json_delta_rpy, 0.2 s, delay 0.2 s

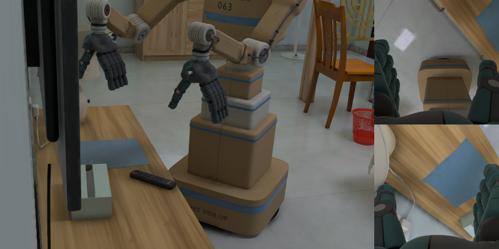R 563 -374 722, 0 0 -100, 0 100 0, 156, tips 0 -96 181, 43 93 184, 14 93 184, -14 93 184, -43 93 184. L 585 69 695, 0 0 -100, 0 -100 0, 156, tips 0 97 180, 43 -93 183, 14 -93 183, -14 -93 183, -43 -93 183. Camera 2082 771 1268, -84 -41 -36, -46 89 6

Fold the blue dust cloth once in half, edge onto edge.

{"right": {"position": {"x": 13.6, "y": -3.5, "z": -6.1}, "rotation": {"roll": -0.4, "pitch": -2.3, "yaw": -6.0}, "grip": 0.93, "thumb": {"thumb_x": 0.0, "thumb_y": 11.0, "thumb_z": 0.0}, "index": {"index_x": 0.0, "index_y": -11.0, "index_z": 0.0}, "middle": {"middle_x": 0.0, "middle_y": -11.0, "middle_z": 0.0}, "ring": {"ring_x": 0.0, "ring_y": -11.0, "ring_z": 0.0}, "little": {"little_x": 0.0, "little_y": -11.0, "little_z": 0.0}}}
